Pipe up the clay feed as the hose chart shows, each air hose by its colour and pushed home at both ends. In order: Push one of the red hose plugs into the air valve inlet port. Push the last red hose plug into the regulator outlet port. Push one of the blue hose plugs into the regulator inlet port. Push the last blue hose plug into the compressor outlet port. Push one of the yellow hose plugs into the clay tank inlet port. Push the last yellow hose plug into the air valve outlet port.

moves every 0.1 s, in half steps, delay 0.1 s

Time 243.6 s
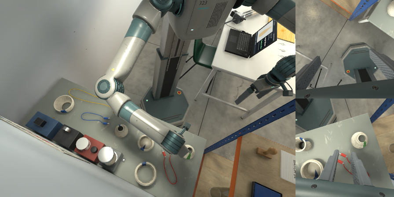C561 R545703296526594522563500423031e463639338 L642678348499600500404500472128e713614392

hold
hold
hold
hold
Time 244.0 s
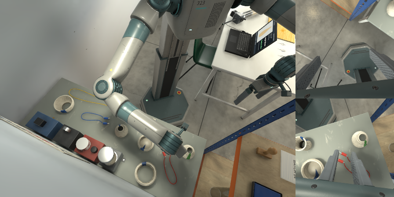C561 R544704296527594522563500422031e463639338 L641677347500600500404500472128e713614392

hold
hold
hold
hold
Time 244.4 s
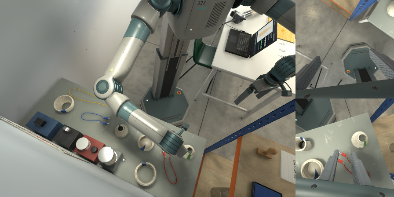C561 R544703296527594522563500422031e463639338 L641677347500600500404500472128e713614392

hold
R501512502500484500500
R501528502500466500500
R504546501500444500500
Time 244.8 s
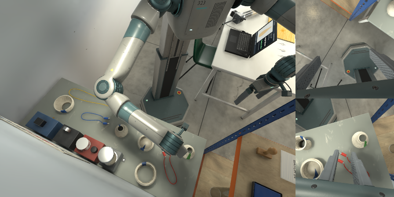C561 R544705296526594523567500425031e463640338 L641677347500600500404500472128e713614392

R504558499500432500500
R505564497498424500500
R503566497498420501500
R501568496498418501500
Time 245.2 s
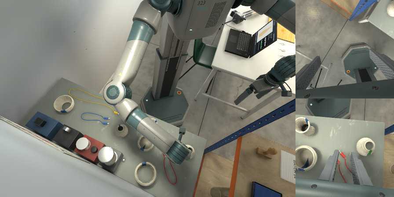C561 R545715295515594531591500458031e473642334 L641678347500600500404500472128e713614392

R501566494498418501500
R501566494498420500500
R501564494498424500500
R500556494498434500500
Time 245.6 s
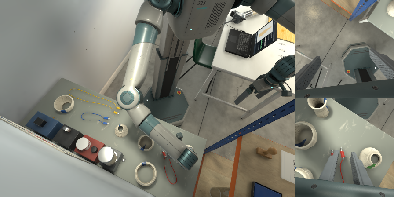C561 R545727294499594535600500505031e486644331 L641677347500600500404500472128e713614392

R500542494498448501500
R499524498498468501500
hold
hold
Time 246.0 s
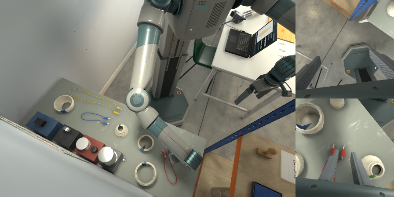C561 R545734293488594532594500534031e495646329 L641677347500600500404500472128e713614392

R500498502
R500498502500500500500
hold
hold
